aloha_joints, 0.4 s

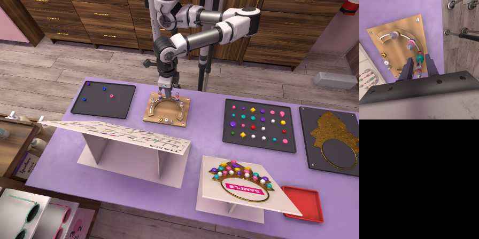R joints -87 101 78 129 74 93 35, 576 124 73, 0 0 -100, -98 -18 0, 31. Torso joints 596. Base. Camera 1027 354 714, -46 -19 -87, -35 93 -1
[-1.513, 1.757, 1.358, 2.256, 1.289, 1.615, 0.618, 0.28, 0.596, 0.000, 0.000, 0.000]

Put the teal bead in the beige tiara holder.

[-1.511, 1.753, 1.368, 2.261, 1.299, 1.609, 0.614, 0.28, 0.596, 0.000, 0.000, 0.000]
